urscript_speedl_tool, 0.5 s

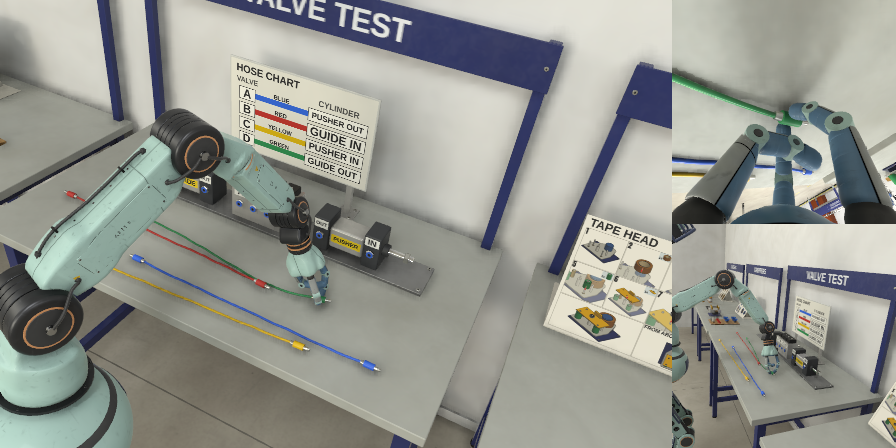R 59 1012 1038, 33 94 -9, 91 -34 -24, 24, tips 0 29 103, 14 7 147, -14 7 147. Base. Camera 1032, 6 60 80, 99 -11 0

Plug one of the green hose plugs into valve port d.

speedl(in_tool([0.000, 0.001, -0.003, 0.00, 0.00, 0.00]), a=5)
rq_move(238)
set_thumb([0.000, 0.000, -0.003])
set_index([-0.001, 0.002, -0.001])
set_middle([0.000, 0.000, 0.000])
set_base([0.000, 0.000, 0.000])
